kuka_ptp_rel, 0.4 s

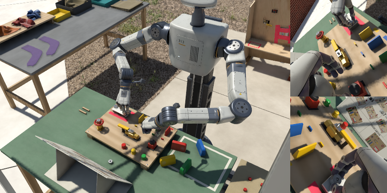R joints 13 60 -36 127 37 -59 29, 435 -224 924, 0 0 -100, 91 42 0, 14, tips 13 32 124, 24 60 125, 6 62 125, -10 43 56, -22 42 51. L joints 64 29 -69 85 92 -67 -43, 551 30 992, 0 -1 -100, 0 100 -1, 41, tips 15 -19 124, 24 -75 126, 7 -74 125, -10 -40 66, -22 -39 60. Torso joints 788. Base. Camera 1294 532 2013, -61 -44 -65, -57 82 -3

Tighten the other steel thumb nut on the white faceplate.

R: PTP_REL {A1 -1.11, A2 -14.84, A3 0.01, A4 2.40, A5 -23.10, A6 -27.96, A7 27.11}
R: GRIP(0.1)
R: SET_thumb({thumb_x 0.7, thumb_y 0.9, thumb_z -0.2})
R: SET_index({index_x 0.5, index_y 0.9, index_z 0.1})
R: SET_middle({middle_x -0.6, middle_y -0.9, middle_z -0.9})
L: PTP_REL {A1 0.00, A2 -0.01, A3 -0.04, A4 0.10, A5 -0.08, A6 0.04, A7 0.12}
L: GRIP(40.8)
